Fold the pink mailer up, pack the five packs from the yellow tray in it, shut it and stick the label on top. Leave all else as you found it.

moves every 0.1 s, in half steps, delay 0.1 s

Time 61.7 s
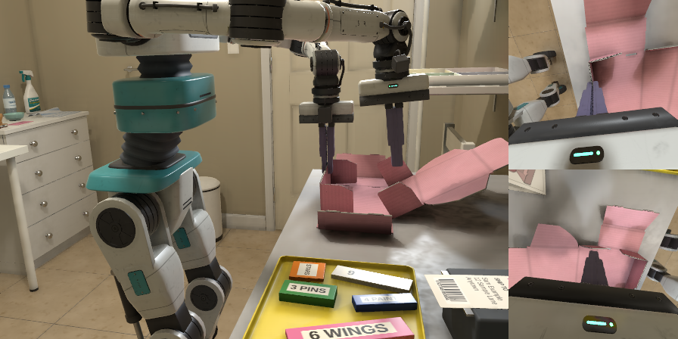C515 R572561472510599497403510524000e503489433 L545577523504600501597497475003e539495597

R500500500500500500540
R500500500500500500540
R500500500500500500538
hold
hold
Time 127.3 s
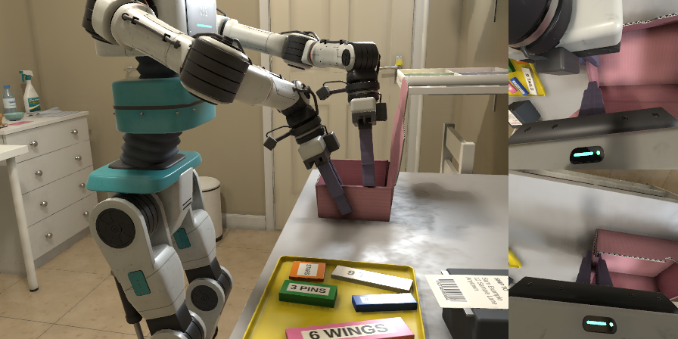C515 R548586477542590489525500597009e487508419 L559572475503597477526521594000e533503562

L501506503
L501492503
L500474504
L501456527
R498498499 L505450554
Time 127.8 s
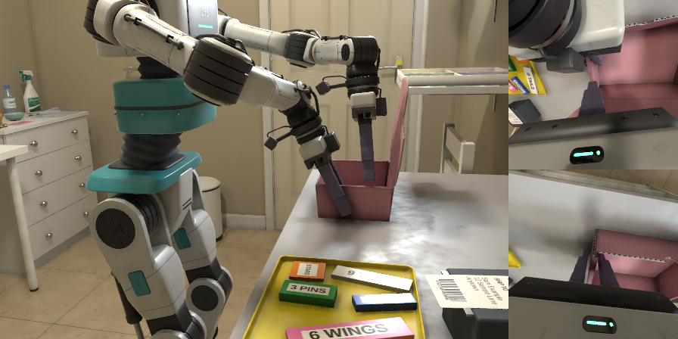C515 R549587477542590488525501597024e487508419 L559568476503598478525520595000e534502563

R493484501 L509446580
R483466504 L510448598499504502500e522478601
R476452505 L513462610497508503500e513484615
R475442507 L517480616496512505500
R481434498502500510500e503460488 L519494617496514505500
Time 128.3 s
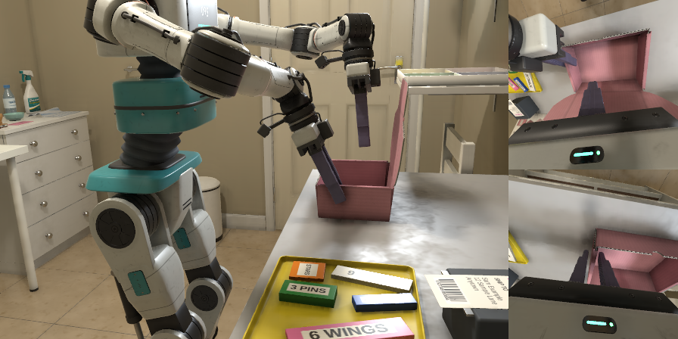C515 R545578478542590489525501597024e487505418 L562555501503597476529522593000e539497587

R486432483504496521500e499448482 L522496616496514505500
R478442440504488526500e464448456 L522498616496514505500
R467458396501482527500e425452431 L519498617496516505500
R467476370501480522500 L517498616497516503500
R474490360501482518500 L517496612497514503500
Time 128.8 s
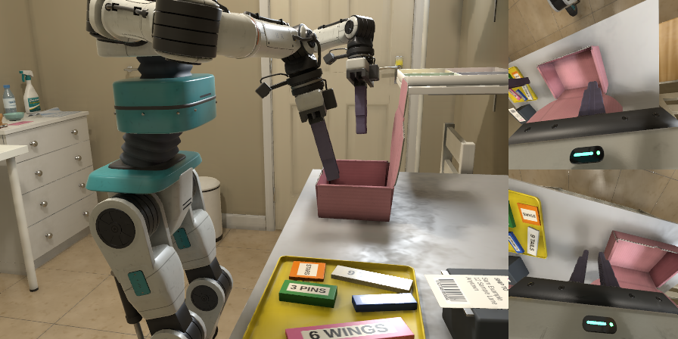C515 R538563462525597494515502599024e478493407 L568554533496596471541528587000e534498616

R480502356502486516500 L516500599496512505500
R485506354501488513500 L515498581497510503500
R486510352500488511500 L511498555499506502500
R486510352500488511500e452488486 L507500534499504502500
R486510352499488513500e473488493 L502502516
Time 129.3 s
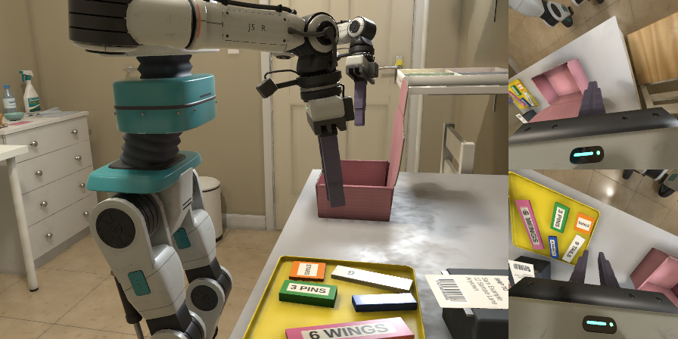C515 R532564422513599498501501600024e455489396 L571553555491594468548532582000e526497631

R487508355497486512500 L502502505
R485510354498486510500
R484512356500488511500
R489514380499490508500
R492514414497492507500
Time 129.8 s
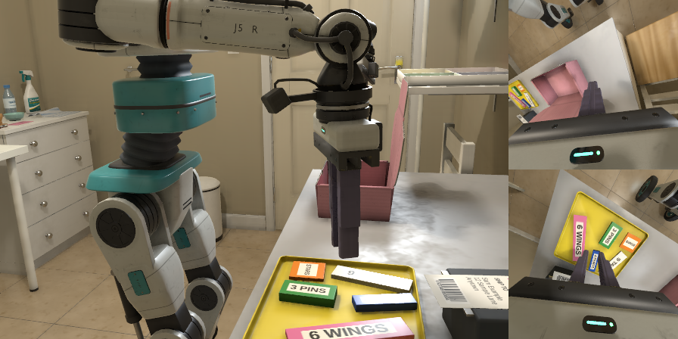C515 R528567380502600501489499599024e454489396 L572554556491594468548532581000e525497632

R497516453
R500516485
R501510498
hold
hold
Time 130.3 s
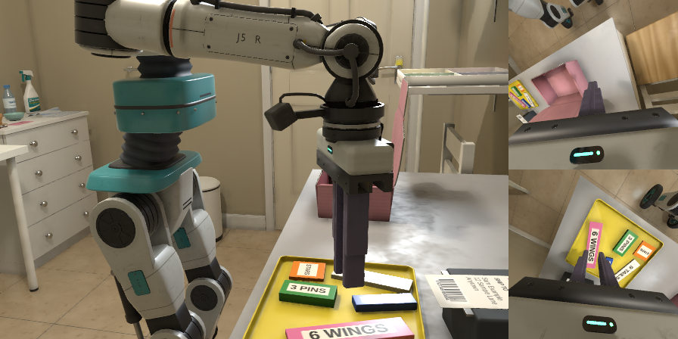C515 R527570374500600499487501599024e457490397 L572554556491594468548532581000e525497632

R501510498500500500537
R500522496
R501538498
R500550500e509512504
R500558500e517514505
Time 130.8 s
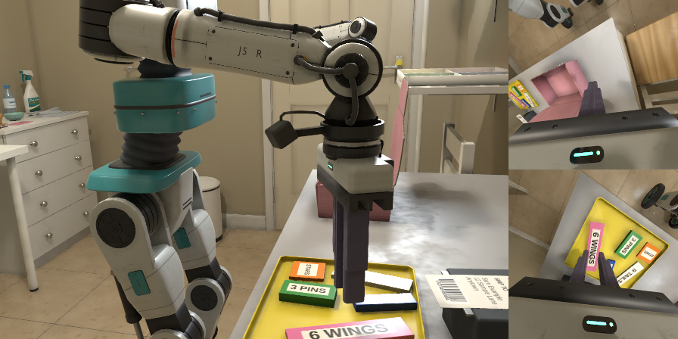C515 R527576373500600500487500599024e458492397 L572554556491594468548532581000e526497632

R503558499
R500550500
R498536499
R500524500
R500516500
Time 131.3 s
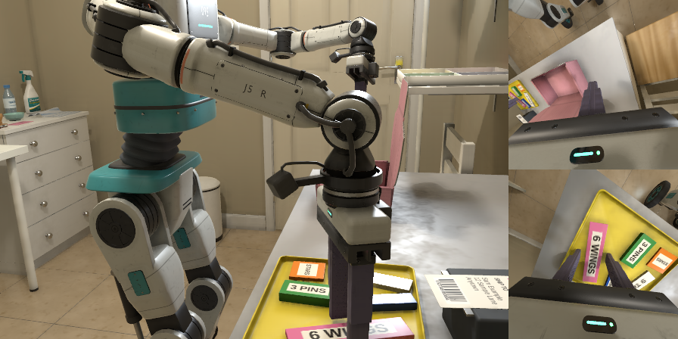C515 R527589373500600499487500599061e461496399 L572554556491594468548532581000e526497632

hold
R500502500
hold
hold
R500502500500500500470
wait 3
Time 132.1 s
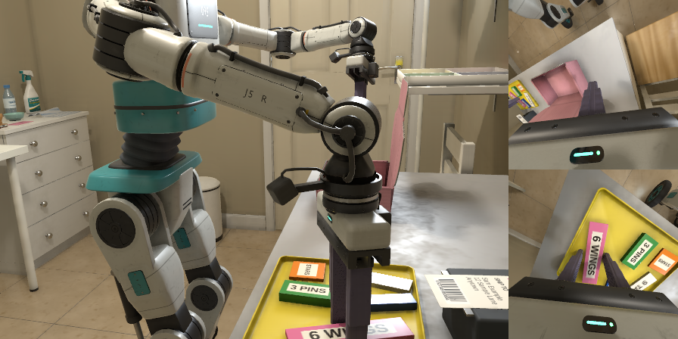C515 R527590373500600499487501599041e462497400 L572554556491594468548532581000e526497632

hold
hold
R500494500500500500492
R500480500
R503456508500498500500
R504436521500494500500
